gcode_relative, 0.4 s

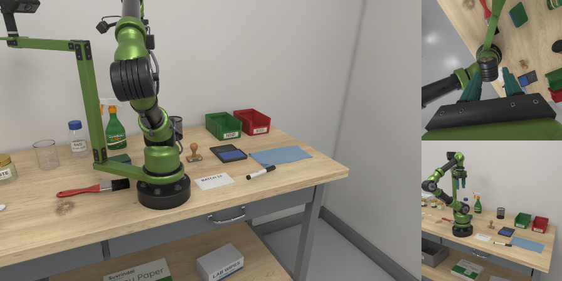R -2 53 368, 1 0 -100, 88 47 1, 47. Camera -656 -421 521, 85 34 -40, 37 -93 1

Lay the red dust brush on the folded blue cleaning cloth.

G91 G1 X-70.5 Y30.5 Z-16.3 A-0.1 B0.1 C3.1 S53.6
